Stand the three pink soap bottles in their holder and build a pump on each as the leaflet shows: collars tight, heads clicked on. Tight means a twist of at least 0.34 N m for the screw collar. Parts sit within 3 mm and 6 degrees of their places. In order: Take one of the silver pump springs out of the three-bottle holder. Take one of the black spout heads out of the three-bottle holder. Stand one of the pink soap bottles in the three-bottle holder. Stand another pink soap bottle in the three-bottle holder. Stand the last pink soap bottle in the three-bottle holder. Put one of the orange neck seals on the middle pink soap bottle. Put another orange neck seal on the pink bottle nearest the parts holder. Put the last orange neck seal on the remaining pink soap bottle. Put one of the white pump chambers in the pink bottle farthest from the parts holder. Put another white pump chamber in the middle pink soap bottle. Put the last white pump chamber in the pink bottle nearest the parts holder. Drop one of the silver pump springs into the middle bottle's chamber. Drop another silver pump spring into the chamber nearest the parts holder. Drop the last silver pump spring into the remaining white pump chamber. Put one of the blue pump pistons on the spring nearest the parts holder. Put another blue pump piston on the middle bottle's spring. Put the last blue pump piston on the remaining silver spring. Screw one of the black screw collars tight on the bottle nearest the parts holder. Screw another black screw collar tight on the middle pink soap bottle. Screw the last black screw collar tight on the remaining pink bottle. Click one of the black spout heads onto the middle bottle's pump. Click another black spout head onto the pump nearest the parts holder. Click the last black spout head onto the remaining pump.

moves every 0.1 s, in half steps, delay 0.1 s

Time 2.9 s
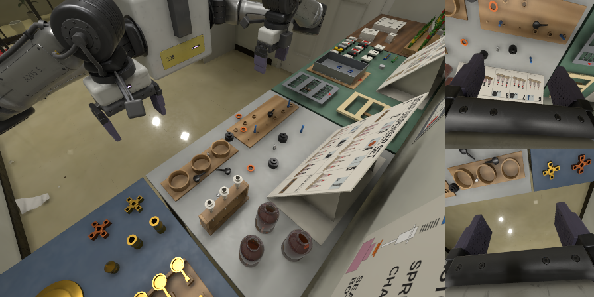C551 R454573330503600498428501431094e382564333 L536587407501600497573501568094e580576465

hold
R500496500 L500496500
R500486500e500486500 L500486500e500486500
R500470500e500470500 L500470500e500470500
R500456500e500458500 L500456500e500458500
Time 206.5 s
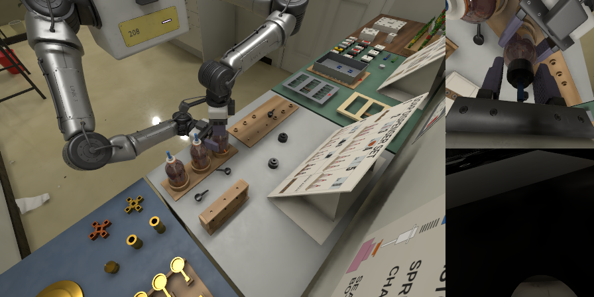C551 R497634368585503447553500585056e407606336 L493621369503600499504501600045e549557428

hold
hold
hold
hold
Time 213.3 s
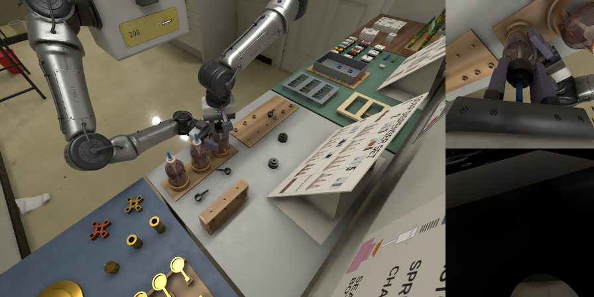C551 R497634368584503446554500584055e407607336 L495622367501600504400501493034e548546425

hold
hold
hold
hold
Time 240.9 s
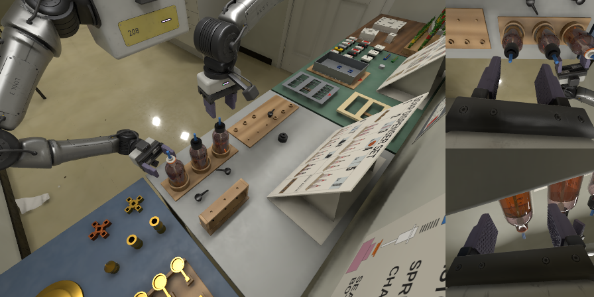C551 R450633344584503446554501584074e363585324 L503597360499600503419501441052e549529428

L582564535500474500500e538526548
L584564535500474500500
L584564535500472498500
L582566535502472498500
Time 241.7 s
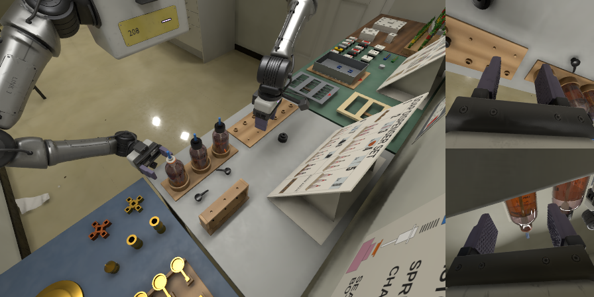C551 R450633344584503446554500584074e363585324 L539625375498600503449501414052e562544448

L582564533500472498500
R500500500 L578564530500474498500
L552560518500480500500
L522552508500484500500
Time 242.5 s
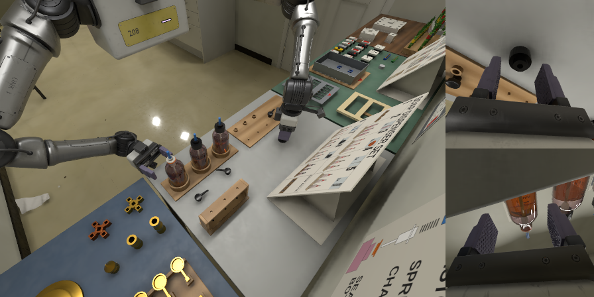C551 R450634344584503446554500584074e363585324 L558644383497600503471502404052e563555453

hold
L498520500498500500500
L498538500e494516492
L498534502
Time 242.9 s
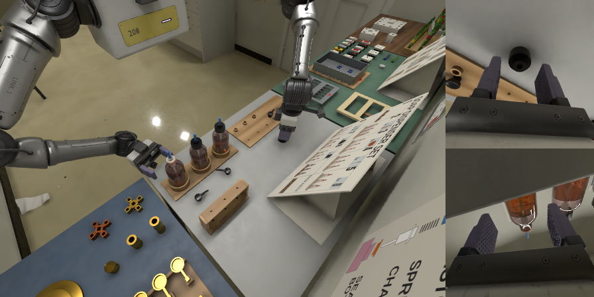C551 R450634344584503446554500584074e363585324 L557647383497600502471501404052e562557452

L500520500
L502514500
L502510500
L500510500
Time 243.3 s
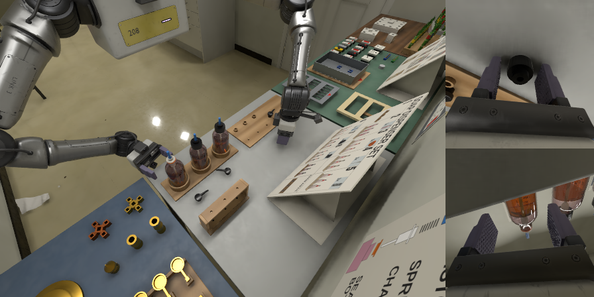C551 R450634344584503446554500584074e363585324 L557652383497600502471501404052e562559451

L500510500
hold
L500502500
L500502500500500500492
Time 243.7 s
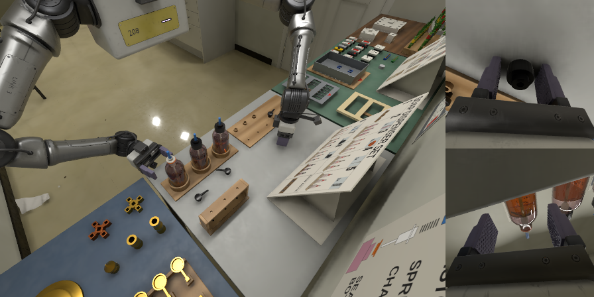C551 R449634344584503446554500584074e363585324 L557653383497600502471501404052e561560451

hold
hold
hold
L500498500500500500492
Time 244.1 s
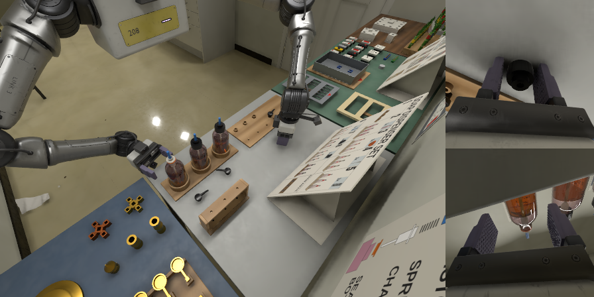C551 R449634344584503446554500584074e363585324 L557653383497600502471501404044e561560451

hold
L500500500500500500492
hold
L500500500500500500492
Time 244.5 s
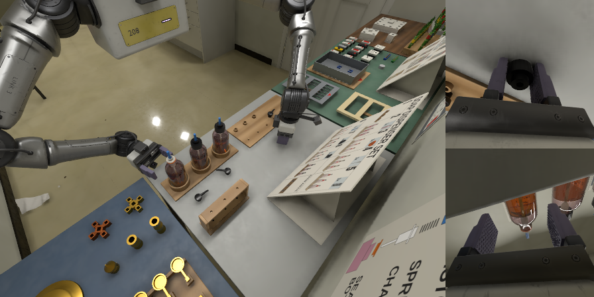C551 R450634344584503446554500584074e363585324 L557653383497600502471501404035e561560451

hold
hold
R516500490 L500476500500500500490
R532500480 L496450498500496500500
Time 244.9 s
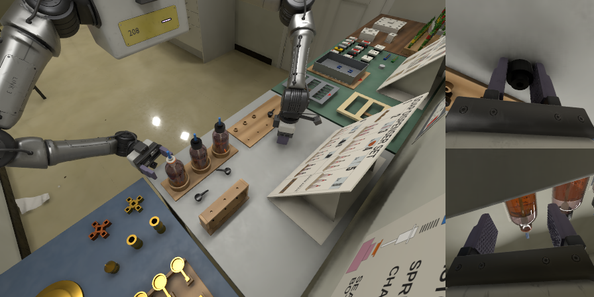C551 R450634344584504446554500584074e364585324 L557653383497600502471501404034e562559452

R546500472500498498500 L484432490500480498500
R548500472 L464426480500460500500e502454490
R542500472 L440430470500436500500e494456472
R534500478500500502460 L424436462500420500500e488464464
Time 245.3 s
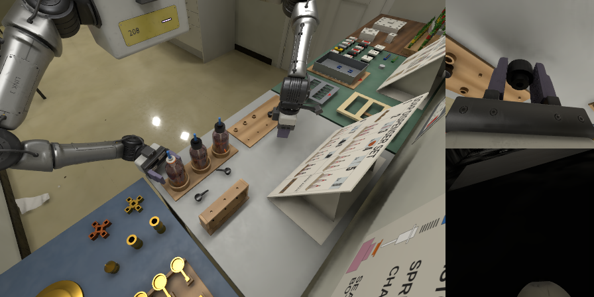C551 R460634337585503447553500585074e369585323 L550636380498600501499501400034e562549450

R520500488500500500460 L420442459500414500500e482472454
R506500496500500500460 L420446459500412500500e480472454
Re502496496 L418450461500410500500e476476452
L418452461500410502500e472480448
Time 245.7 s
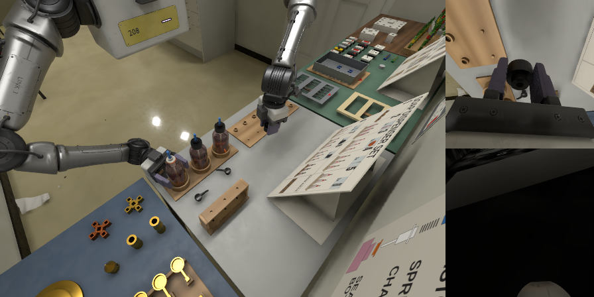C551 R463634336585503447553500585067e371585322 L533625373498600499560500420034e558544441

R500498500500500500460 L420454459500410500500e470478450
R500502500500500500460 L420458459500410500500e466478448
R498502500500500500490 L418460461498410500500e462480446
R500500500502500500490 L420460459498410500500e460480448
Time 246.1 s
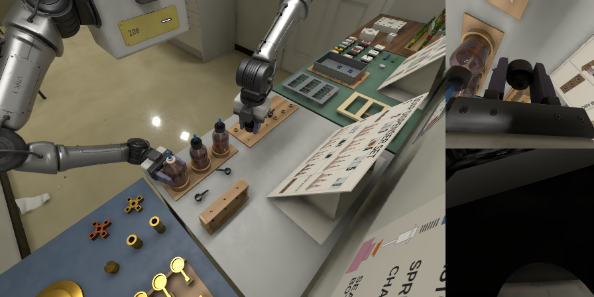C551 R463633336585503447553500585056e372585322 L517616366499600498594500466034e551539429

R500502500502500500490 L420464459498410502500e458482450
L420466459498410502500e454482450
L420470461498410500500e448480448
L422472462500410500500
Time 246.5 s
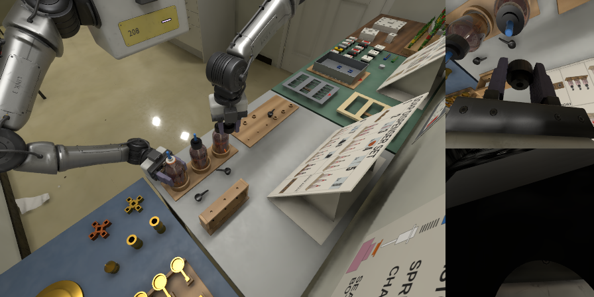C551 R463633335585503447553500585056e372585322 L498609358501600496595501531034e541535418

L422474460500410502500
L422476460498410502500
L418478459498410500500e434486454
L416482457498410500500e426482454
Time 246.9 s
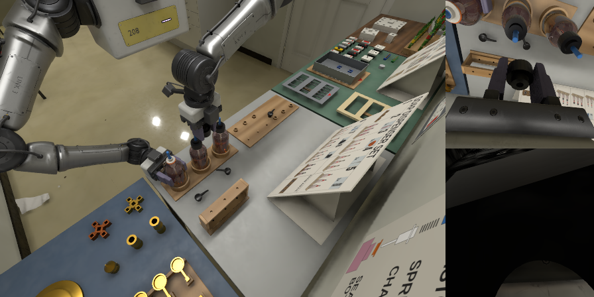C551 R463633335585503447553500585056e372585322 L478603347503600497549501587034e528533407

L410488455500410502500
L412492455500414502500
L436508470500428500500
L468524484498448500500
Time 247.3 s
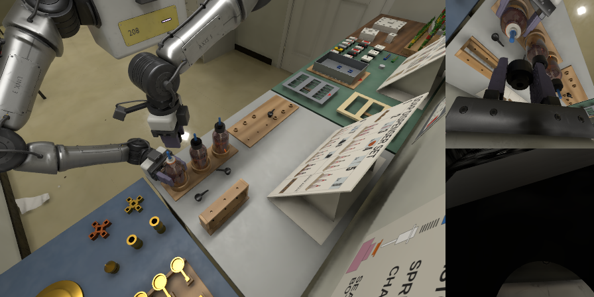C551 R463633335585503447553500585056e372585322 L461601338503600499495501600034e512533399

L490526494498470500500
L498516500
L500510502
L502510502
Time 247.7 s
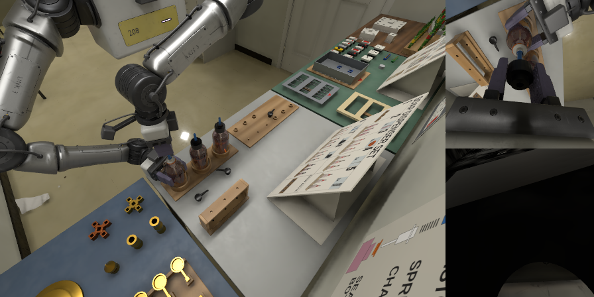C551 R463633335585503447553500585056e372585322 L458605336504600499477502597034e510535398

L502512500
L500510500
L500506500
Le498494500
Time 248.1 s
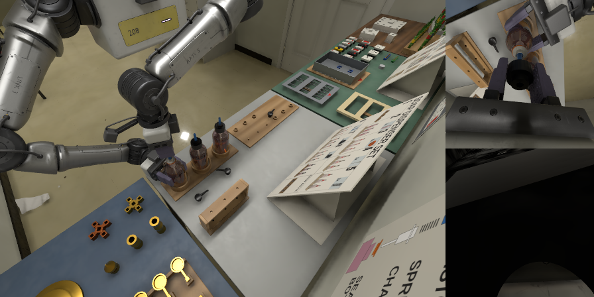C551 R463633335585503447553500585056e372585322 L459608336504600499477502597034e510536397

hold
hold
hold
L498504500
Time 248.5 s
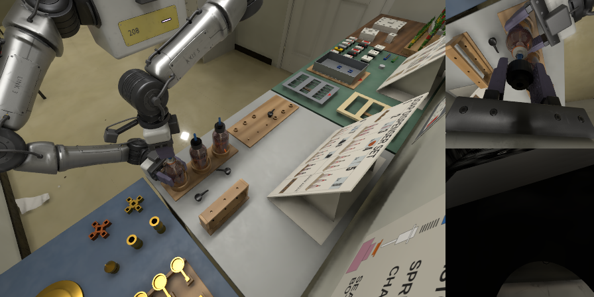C551 R463633335585503447553500585056e372585322 L459608336504600499477502597034e510535397

L498510500
L500512500
L500512500
L498512498
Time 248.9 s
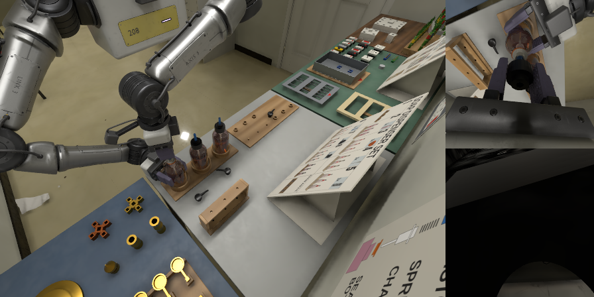C551 R463633335585503447553500585056e372585322 L459610336504600499477502597034e509537397

L498510500
L500510500
L500510500
L500510500
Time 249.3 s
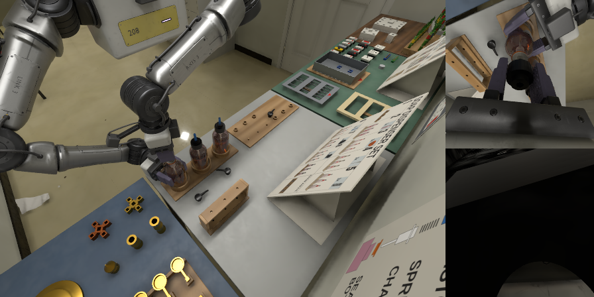C551 R463633335585503447553500585056e372585322 L458612336504600499477502597034e509539397

L500510502
L500512502
L500512500
L500512500
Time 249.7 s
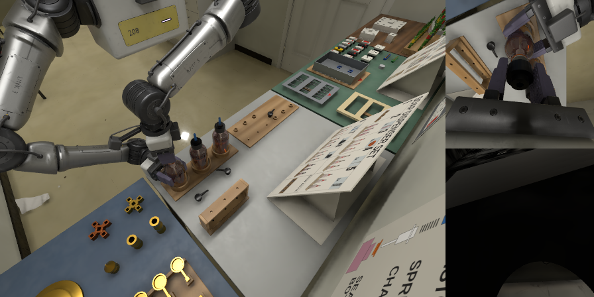C551 R463633335585503447553500585056e372585322 L458614336504600499477502597034e508540397

L502510500
L502510502
L502510502
L502512500
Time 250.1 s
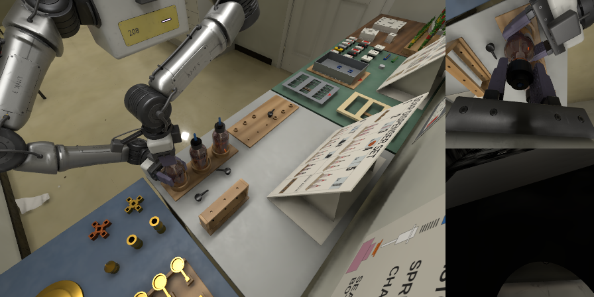C551 R463633335585503447553500585056e372585322 L458617336504600499477502597034e508542397

L502512500
L500512500
L500510500
L498510500
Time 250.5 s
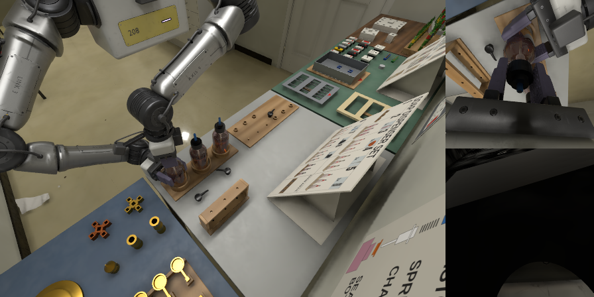C551 R463633335585503447553500585056e372585322 L459619336504600499477502597034e508543397

L498512502
L498512502
R500500500500500500500 L500500500
hold
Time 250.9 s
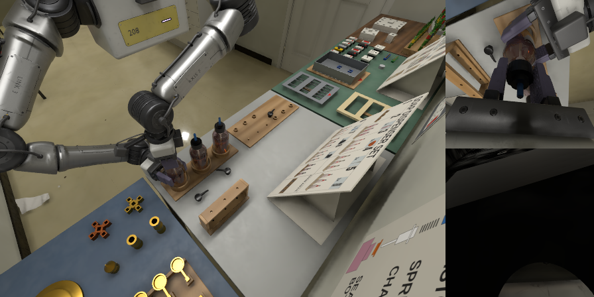C551 R463633335585502447553500585056e372585322 L459620336504600499477501597034e508544397

hold
hold
hold
hold
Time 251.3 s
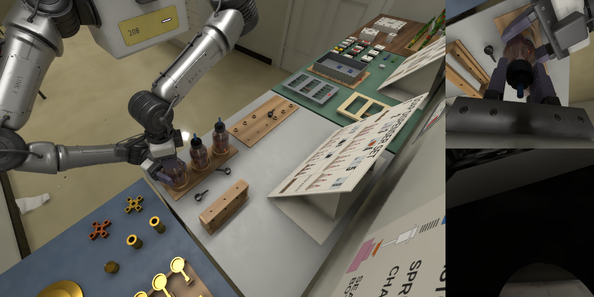C551 R463633335585502447553500585056e372585322 L459620336504600499477502597034e508544397

L500504500
L500506500
hold
hold
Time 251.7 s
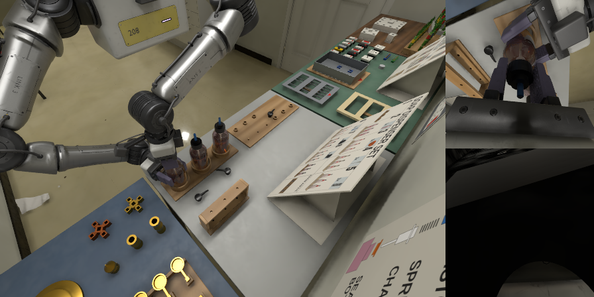C551 R463633335585503447553500585056e372585322 L459620336504600499477502597034e508544397

hold
hold
hold
L498504500
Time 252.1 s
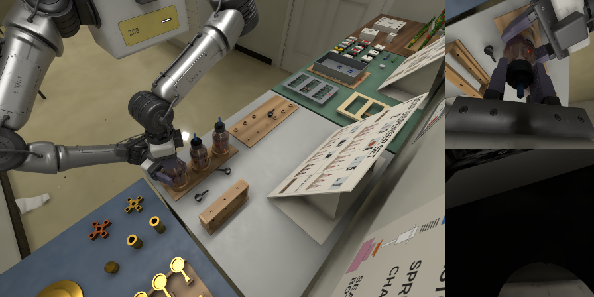C551 R463633335585503447553500585056e372585322 L459620336504600499477502597034e508544397

L498500502
L498498502
hold
hold
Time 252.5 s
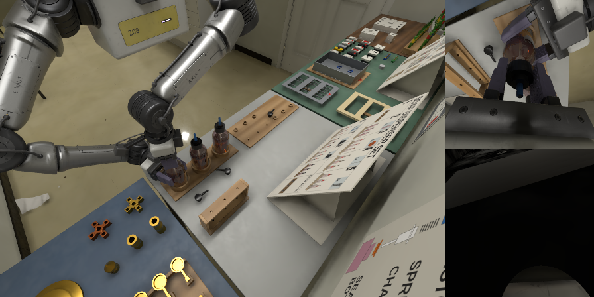C551 R463633335585502447553500585056e372585322 L458620336504600499477502597034e508544397

L498502500
L498506500
L498510502
L498510502
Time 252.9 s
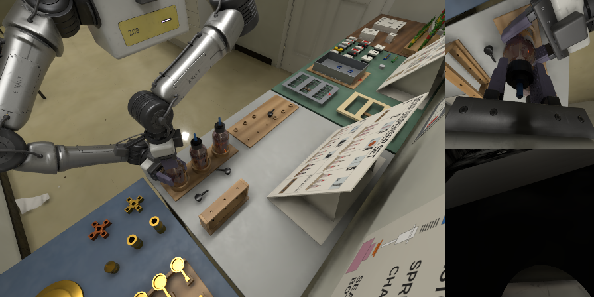C551 R462633335585502447553500585056e372585322 L458621336504600499477502597034e508544396

R500500500500500500500 L500500500500500500500
hold
hold
hold
